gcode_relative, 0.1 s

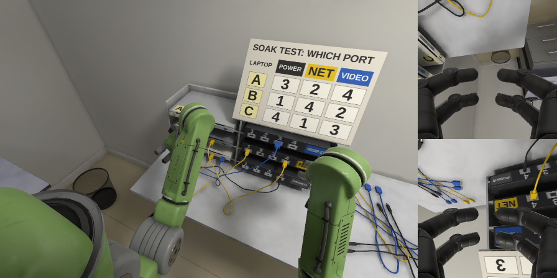R 554 -132 1044, 62 -18 -76, 27 96 0, 20, tips 18 -18 131, 18 18 130, -18 18 131, -18 -18 131. L 481 370 1018, 13 56 -82, -97 23 0, 22, tips 19 19 131, 18 -19 131, -18 -19 130, -18 19 131. Base. Head 25 41. Camera 109 39 1502, 68 31 -66, 42 -91 0

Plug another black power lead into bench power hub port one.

T1 G91 G1 X0.0 Y0.0 Z0.0 A0.0 B0.0 C0.0 S20.8
T2 G91 G1 X0.0 Y0.0 Z0.0 A0.0 B0.0 C0.0 S21.9
M100 (base) 0.0 -25.3 0.0
